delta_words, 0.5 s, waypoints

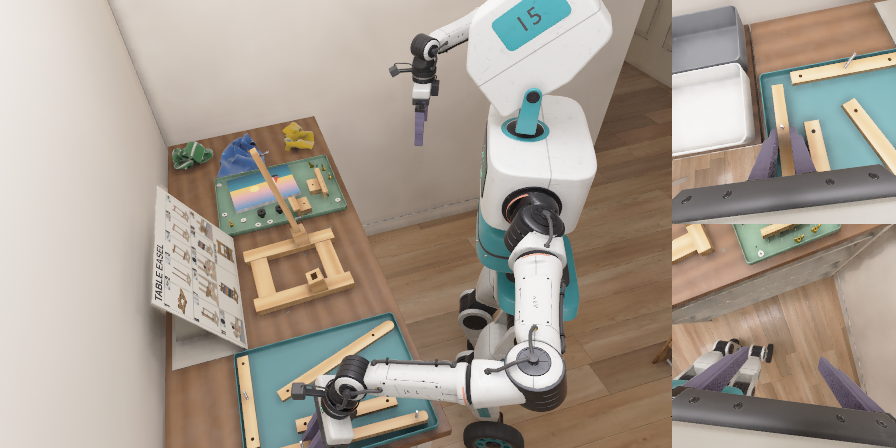R 195 812 1255, 0 100 0, 23 0 97, 128. L -142 1009 393, -42 91 -9, -21 0 98, 21. Base. Camera 1042, -6 69 72, 100 9 0

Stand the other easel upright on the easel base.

R right 0 L right 3 up 89 away 8 tipnear 2 cw 4 close 21
